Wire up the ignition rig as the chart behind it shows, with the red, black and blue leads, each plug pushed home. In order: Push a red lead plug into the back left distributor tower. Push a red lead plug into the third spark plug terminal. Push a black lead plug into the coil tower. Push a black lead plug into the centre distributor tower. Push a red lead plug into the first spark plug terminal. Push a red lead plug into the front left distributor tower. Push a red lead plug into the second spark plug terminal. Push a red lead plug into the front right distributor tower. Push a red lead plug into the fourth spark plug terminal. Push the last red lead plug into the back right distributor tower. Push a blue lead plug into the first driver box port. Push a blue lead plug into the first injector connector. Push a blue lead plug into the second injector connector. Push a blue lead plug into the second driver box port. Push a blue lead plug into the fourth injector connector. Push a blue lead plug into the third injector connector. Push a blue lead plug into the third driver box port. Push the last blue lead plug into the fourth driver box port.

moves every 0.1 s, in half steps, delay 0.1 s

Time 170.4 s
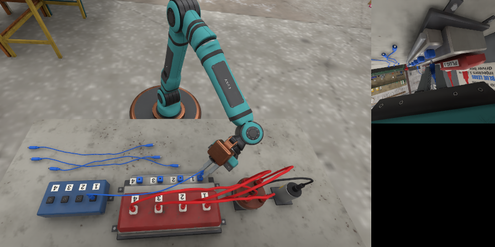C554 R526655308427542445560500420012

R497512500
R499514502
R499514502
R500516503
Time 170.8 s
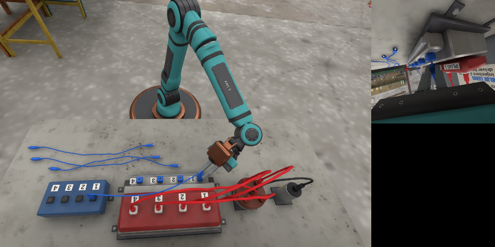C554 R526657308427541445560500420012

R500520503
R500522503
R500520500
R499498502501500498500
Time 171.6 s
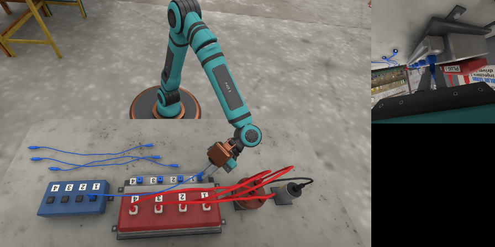C554 R526658308427541445560501420012

hold
R500498500500498497500
hold
R500500500
R500502500
hold
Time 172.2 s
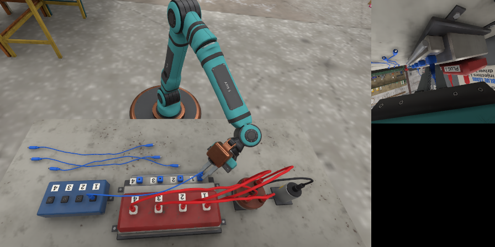C554 R526658308427541445560500420012

hold
R499498502500500500500
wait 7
R499498502500500500514
R499498502500500500512
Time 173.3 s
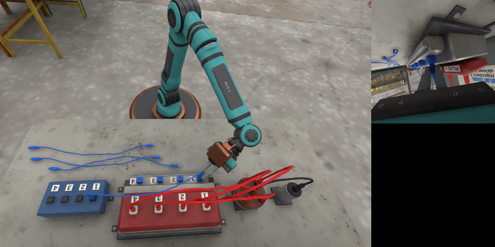C554 R526658308427541445560500420013

hold
hold
R502496504
R514492511
R530486523501500498500
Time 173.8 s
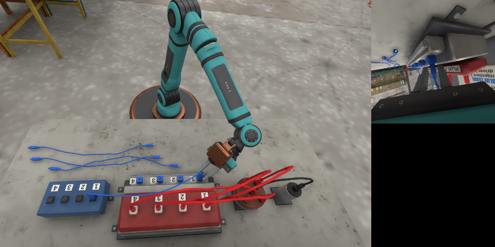C554 R526658308427541445560500420024

R549472542502500497500
R551464561506502489500
R518464582515510476500
R472472594526518462500
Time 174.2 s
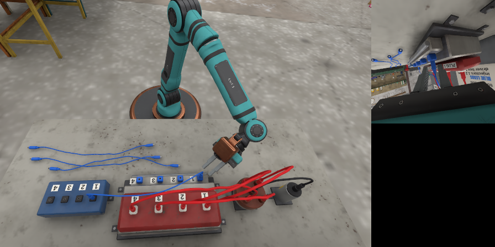C554 R532655314428543446560500420024

R431482591534522448500
R408490580537526440500
R400496566537526436500
R396498557535526435500
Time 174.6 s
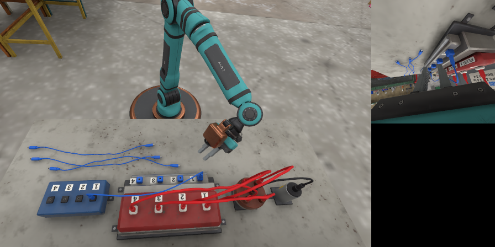C554 R525652328436567462551500414024

R392496550532526433500
R389494547529526434500
R389494541526526433500
R391496537523526434500
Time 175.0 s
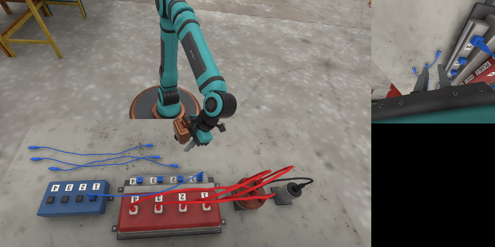C554 R508652336462591484538500408024

R396498534521526433500
R396502533518526434500
R397508530515524434500
R397512532512524435500
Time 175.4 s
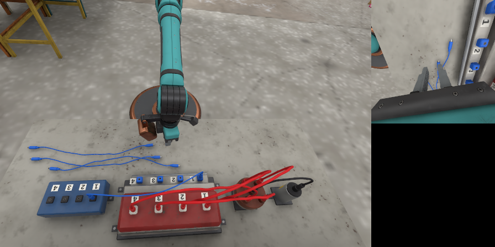C554 R490652342497600499524500403024

R403516530511522441500
R409524530507520448500
R430532524506514462500
R449540518503510476500
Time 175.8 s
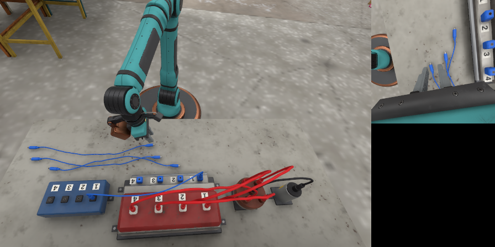C554 R474655346532595504512500401024

R473536513501504488500
R487530509501502494500
R496516506
hold
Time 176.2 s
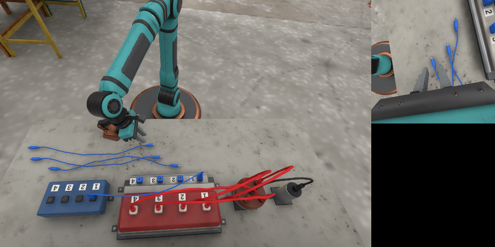C554 R468661348542591503508500400024

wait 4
R502498502
hold
hold
R506512502500496500500
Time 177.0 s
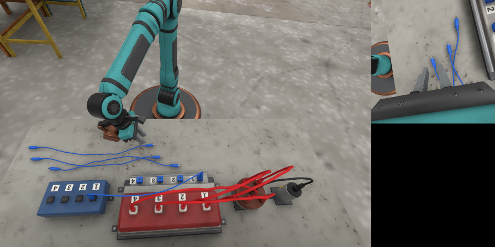C554 R468662349543590504508500400024

R512528503500492500500
R518548503500486502500
R522560504500484502500
R520558504
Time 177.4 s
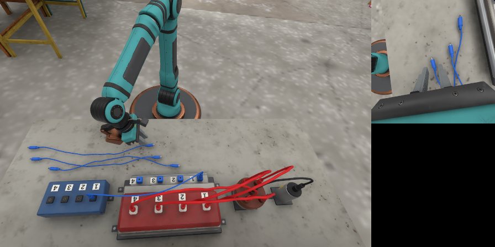C554 R470668349542591506512500401024

R518552504
R511536506
R507524505
R503512505
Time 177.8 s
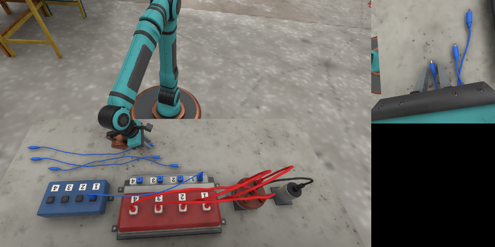C554 R472676349542591507516501401024

hold
hold
hold
R500498502500500500476
hold
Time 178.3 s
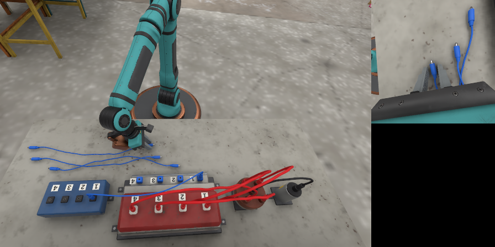C554 R472677349541591507516501401024

hold
hold
R502494502
R504480501
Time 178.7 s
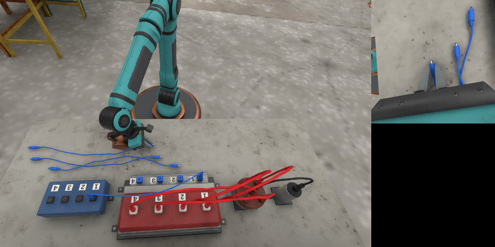C554 R472677349542591507516501401011

R509462497498498502500
R520438489496494510500
R534424479494488521500
R544420467491480541500
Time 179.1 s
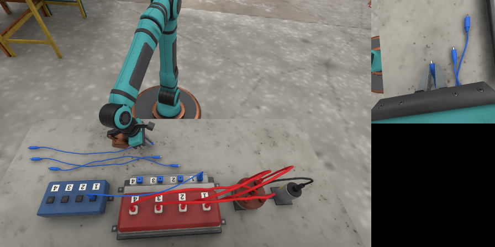C554 R474671348539592507518500402011

R551426459485474556500
R554434453479468567500
R557440449473466571500
R558444449469464572500
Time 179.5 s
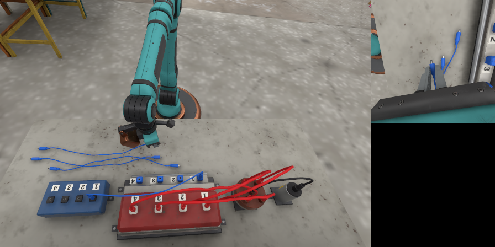C554 R482660341509600503532500405011

R560448448465464570500
R563452444462464569500
R565458440459464567500
R564460437455464564500
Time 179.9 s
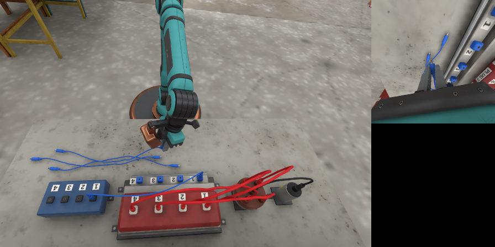C554 R491652332471594483550500414011

R564462434451464564500
R562468431448464561500
R560474428446464557500
R550488425449466551500
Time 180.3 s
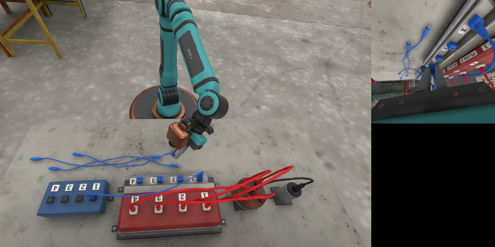C554 R501647321447570453566500425011

R540502425453470541500
R522524437466478528500
R508542455478486517500
R498542476
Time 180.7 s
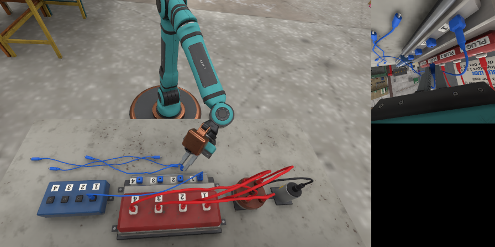C554 R508647310443544431577500436011

R494534489
hold
hold
hold
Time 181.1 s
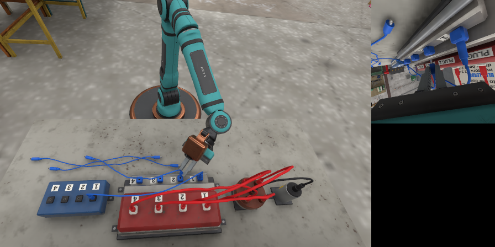C554 R507653307443540428578499438011

hold
hold
R501498502
hold
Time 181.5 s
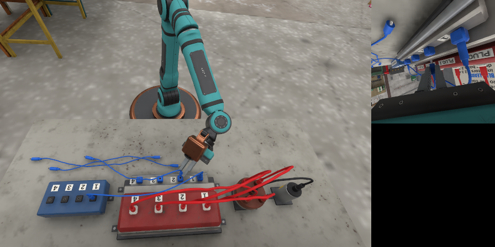C554 R507653307443541428578499438011

hold
hold
R498500501
R498504501
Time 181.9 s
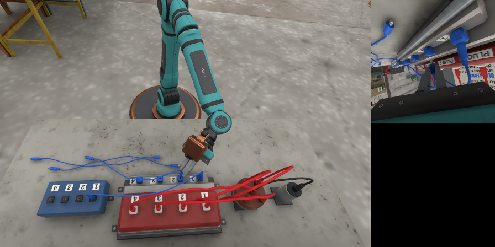C554 R507653307443541428578499438011

R497508500501498502500
R499510498
R500510500
R500510500500500500500
